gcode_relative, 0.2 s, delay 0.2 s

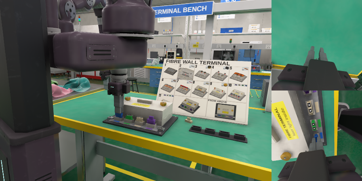R 227 34 58, 1 0 -100, -96 -27 -1, 5. L 422 354 83, 0 0 -100, -96 -26 0, 19. Base. Camera -290 -544 308, 72 67 -21, 68 -73 2

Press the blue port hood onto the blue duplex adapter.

T1 G91 G1 X-0.3 Y-0.8 Z0.0 A0.0 B0.0 C0.0 S19.9
